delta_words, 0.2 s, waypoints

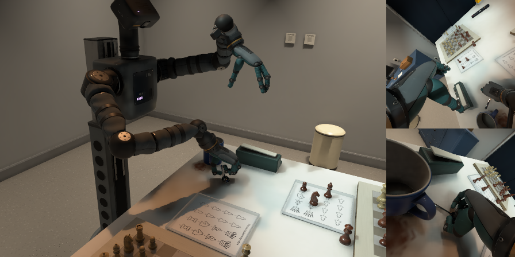R 131 557 918, 2 100 0, 100 -2 7, 12, tips 17 28 106, 17 66 108, 6 44 74, -10 40 66, -21 39 60. L 187 233 961, 0 100 0, -87 0 49, 96, tips 15 12 123, 21 -106 124, 4 -106 125, -13 -107 122, -28 -104 102. Camera 566, 1 38 93, 100 -2 0

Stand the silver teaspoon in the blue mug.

R left 1 down 10 away 1 tipaway 0 open 1t500500500i500500500m500500500r500500500l500501499 L right 0
